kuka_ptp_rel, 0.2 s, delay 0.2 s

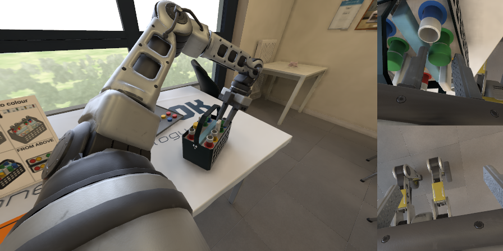R joints 107 49 -70 112 -65 115 -109, 351 -198 1047, 0 0 -100, 0 -100 0, 110. L joints -49 141 27 78 -47 90 8, 430 361 907, -38 4 -92, -9 -100 0, 34. Torso joints 303. Base. Head 58 36. Camera 86 74 1192, 43 69 -59, 85 -53 0

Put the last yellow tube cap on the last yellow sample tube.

L: PTP_REL {A1 0.71, A2 1.01, A3 0.44, A4 -1.97, A5 0.90, A6 2.20, A7 -0.68}
